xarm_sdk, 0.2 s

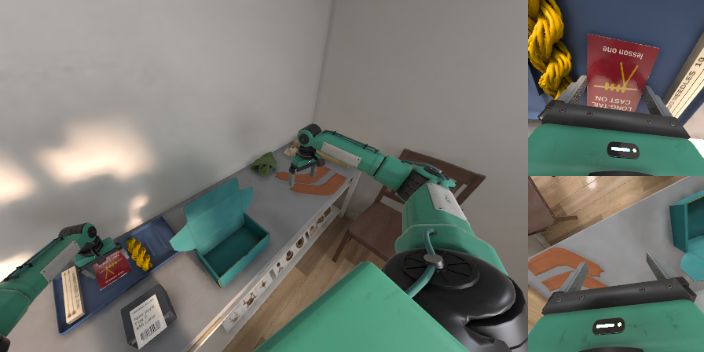R 572 -520 253, 0 0 -100, 0 100 0, 110. L 764 295 16, 0 0 -100, -23 97 0, 105. Base. Camera 129 -47 765, 67 -41 -62, -53 -85 0
right.set_servo_cartesian([571.7, -520.2, 252.9, 180.0, -0.1, -179.9])
right.set_gripper_position(850)
left.set_servo_cartesian([763.9, 294.9, 16.1, -180.0, -0.1, -166.9])
left.set_gripper_position(808)
base.move(0.0, 0.0, 0.0)

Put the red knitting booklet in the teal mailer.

right.set_servo_cartesian([571.9, -520.0, 253.0, 180.0, 0.0, -179.9])
left.set_servo_cartesian([763.7, 295.3, 14.7, -180.1, -0.2, -166.9])
left.set_gripper_position(765)
base.move(0.2, -0.2, 0.0)
